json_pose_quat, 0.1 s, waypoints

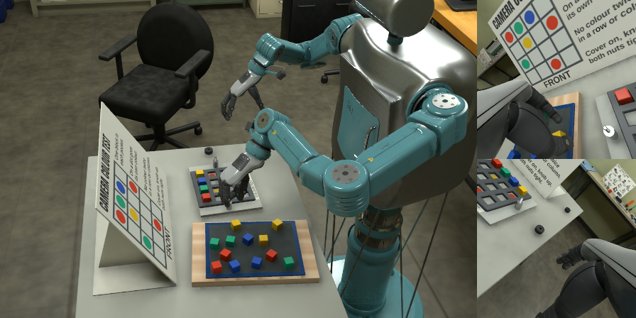R 353 -323 77, -11 0 -99, 99 0 -11, 96, tips 15 -12 123, 21 106 124, 4 106 125. L 514 85 87, 0 0 -100, -93 -36 0, 14, tips 15 -26 124, 15 -67 126, 7 -43 74. Base. Camera 837 1112 1024, -25 -76 -60, -95 30 2
{"right": {"position": [0.353, -0.323, 0.077], "rotation": [0.040, -0.706, -0.706, 0.038], "gripper": 0.096, "thumb": [0.015, -0.012, 0.123], "index": [0.021, 0.106, 0.124], "middle": [0.004, 0.106, 0.125]}, "left": {"position": [0.514, 0.085, 0.087], "rotation": [0.001, 0.825, -0.565, 0.002], "gripper": 0.014, "thumb": [0.015, -0.026, 0.124], "index": [0.015, -0.067, 0.126], "middle": [0.007, -0.043, 0.074]}, "base": [0.000, 0.000, 0.000]}

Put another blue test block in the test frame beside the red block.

{"right": {"rotation": [0.039, -0.706, -0.706, 0.038]}, "left": {"position": [0.500, 0.147, 0.087], "rotation": [0.001, 0.843, -0.537, -0.002], "thumb": [0.015, -0.027, 0.124], "index": [0.015, -0.068, 0.126], "middle": [0.006, -0.043, 0.073]}, "base": [0.000, -0.001, 0.000]}
